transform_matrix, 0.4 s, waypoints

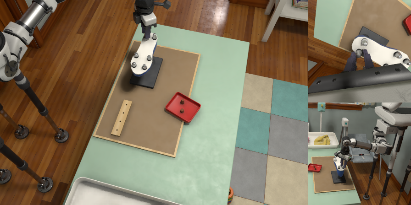R 715 291 183, 1 0 -100, 53 -85 0, 23. Camera 865 -550 1051, -7 51 -86, 99 14 0
matrix: 0.846 0.533 0.007 0.715 0.533 -0.846 0.002 0.291 0.008 0.002 -1.000 0.183; gripper: 0.023

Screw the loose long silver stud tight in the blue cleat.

matrix: 0.069 0.998 0.000 0.715 0.998 -0.069 0.000 0.292 0.000 0.000 -1.000 0.183
